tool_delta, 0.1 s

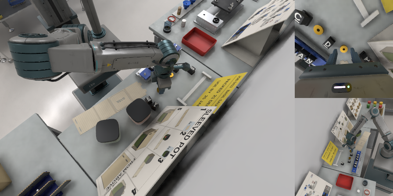R 64 631 342, 0 100 0, 18 0 -98, 42. Camera 670, 1 91 41, 100 -1 0

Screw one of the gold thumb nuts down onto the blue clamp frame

R500500510
